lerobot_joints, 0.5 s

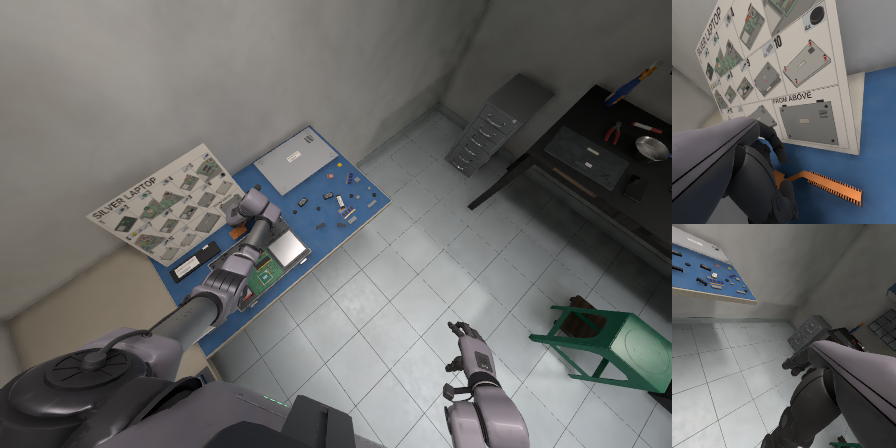R joints -52 27 136 1 -46 27, 230 -330 976, 0 0 -100, 100 0 0, 96, tips 15 -12 123, 26 105 124, 5 106 125, -16 106 122, -40 102 103. L joints 17 12 51 -26 -81 112, 428 499 839, 0 2 -100, 34 -94 -2, 11, tips 16 -28 109, 22 -65 110, 5 -43 74, -11 -40 66, -27 -38 60. Torso joints 622. Base. Head 19 69. Camera 213 18 1709, 34 12 -93, 32 -95 0
{"right_j1.pos": -52.2, "right_j2.pos": 27.4, "right_j3.pos": 135.7, "right_j4.pos": 0.6, "right_j5.pos": -46.4, "right_j6.pos": 26.9, "right_grip.pos": 100, "right_thumb_x.pos": 15.0, "right_thumb_y.pos": -12.0, "right_thumb_z.pos": 123.1, "right_index_x.pos": 25.9, "right_index_y.pos": 105.4, "right_index_z.pos": 124.4, "right_middle_x.pos": 5.0, "right_middle_y.pos": 106.3, "right_middle_z.pos": 125.3, "right_ring_x.pos": -16.1, "right_ring_y.pos": 106.2, "right_ring_z.pos": 121.7, "right_little_x.pos": -39.7, "right_little_y.pos": 102.0, "right_little_z.pos": 103.2, "left_j1.pos": 17.3, "left_j2.pos": 12.1, "left_j3.pos": 51.3, "left_j4.pos": -25.6, "left_j5.pos": -80.8, "left_j6.pos": 112.4, "left_grip.pos": 11, "left_thumb_x.pos": 15.5, "left_thumb_y.pos": -28.2, "left_thumb_z.pos": 108.5, "left_index_x.pos": 22.5, "left_index_y.pos": -64.8, "left_index_z.pos": 109.8, "left_middle_x.pos": 5.0, "left_middle_y.pos": -43.4, "left_middle_z.pos": 74.3, "left_ring_x.pos": -11.3, "left_ring_y.pos": -39.9, "left_ring_z.pos": 66.5, "left_little_x.pos": -27.0, "left_little_y.pos": -37.5, "left_little_z.pos": 59.8, "t1.pos": 621.7, "forward.pos": 0.0, "left.pos": 0.0, "turn_left.pos": 0.0, "pan.pos": 18.8, "tilt.pos": 68.8}

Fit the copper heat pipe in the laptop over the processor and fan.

{"right_j1.pos": -52.2, "right_j2.pos": 27.4, "right_j3.pos": 135.7, "right_j4.pos": 0.6, "right_j5.pos": -46.4, "right_j6.pos": 26.9, "right_grip.pos": 100, "right_thumb_x.pos": 15.0, "right_thumb_y.pos": -12.0, "right_thumb_z.pos": 123.1, "right_index_x.pos": 25.9, "right_index_y.pos": 105.4, "right_index_z.pos": 124.4, "right_middle_x.pos": 5.0, "right_middle_y.pos": 106.3, "right_middle_z.pos": 125.3, "right_ring_x.pos": -16.1, "right_ring_y.pos": 106.2, "right_ring_z.pos": 121.8, "right_little_x.pos": -39.7, "right_little_y.pos": 102.0, "right_little_z.pos": 103.2, "left_j1.pos": 19.2, "left_j2.pos": 11.8, "left_j3.pos": 43.9, "left_j4.pos": -26.1, "left_j5.pos": -75.4, "left_j6.pos": 114.5, "left_grip.pos": 11, "left_thumb_x.pos": 15.6, "left_thumb_y.pos": -28.2, "left_thumb_z.pos": 108.5, "left_index_x.pos": 22.2, "left_index_y.pos": -64.5, "left_index_z.pos": 110.1, "left_middle_x.pos": 5.0, "left_middle_y.pos": -43.5, "left_middle_z.pos": 74.5, "left_ring_x.pos": -11.3, "left_ring_y.pos": -39.9, "left_ring_z.pos": 66.6, "left_little_x.pos": -27.0, "left_little_y.pos": -37.5, "left_little_z.pos": 59.9, "t1.pos": 621.8, "forward.pos": 0.1, "left.pos": 0.0, "turn_left.pos": 0.0, "pan.pos": 18.8, "tilt.pos": 68.8}
